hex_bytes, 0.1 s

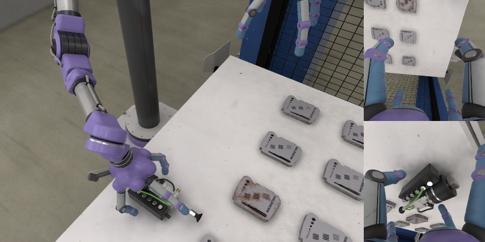R -97 805 399, 30 95 -2, 57 -16 81, 130, tips 0 -75 179, 146 0 157, 0 75 179, -146 0 157. L 264 435 704, 0 100 0, -96 0 -29, 195, tips 0 110 179, 110 0 179, 0 -110 179, -110 0 179. Camera 1007, 0 77 64, 100 0 0

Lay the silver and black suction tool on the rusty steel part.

80080080080080080058580082C8008008008008007D87FE8008008008007FF800800800800000800800800800800800800800800800800800
